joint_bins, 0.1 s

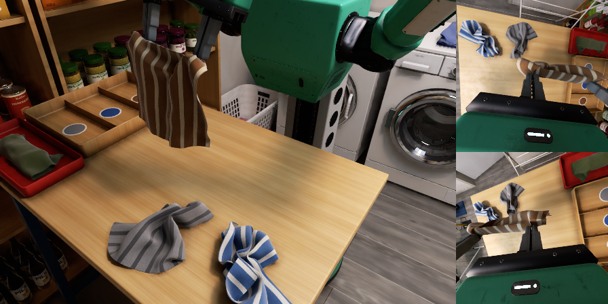R joints 132 33 -100 105 -72 79 -106, 555 -78 337, 38 14 -92, -1 -99 -16, 2. L joints 137 31 -108 104 113 -74 69, 557 81 337, 37 -14 -92, -3 -99 14, 3. Torso joints 554. Base. Camera 995 529 551, -61 -54 -58, -66 75 -1

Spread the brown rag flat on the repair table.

128 128 128 128 128 128 128 0 128 128 128 128 128 128 128 12 128 128 128 128
